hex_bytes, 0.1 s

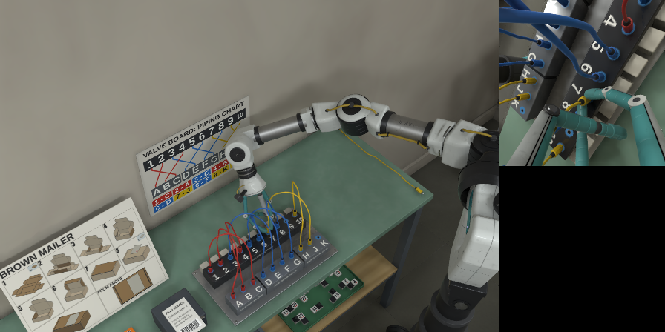R 33 1489 1078, 30 88 -37, -49 48 73, 39, tips 0 54 155, 7 7 201, -12 8 203. Base. Camera 1565, -1 74 67, 100 2 0

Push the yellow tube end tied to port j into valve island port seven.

800800800800800800C4B800800800800800800800800800800800800
